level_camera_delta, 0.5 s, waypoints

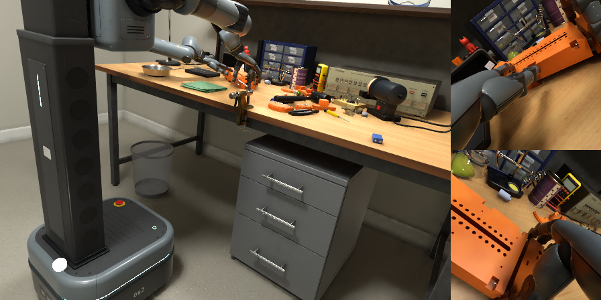R 124 254 1527, 3 100 0, 97 -3 26, 96, tips 18 -10 122, 30 112 120, 6 111 124, -18 105 121. L -23 291 1634, 23 97 12, -79 25 -56, 48, tips 72 -87 86, 34 -146 93, 6 -157 96, -22 -148 93. Camera 1044, 4 38 92, 99 -10 0

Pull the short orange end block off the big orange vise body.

R505503483500499500494t498526502i499481506m500481502r500499500 L496512500496498504485t500500500i500500500m500510512r501505507
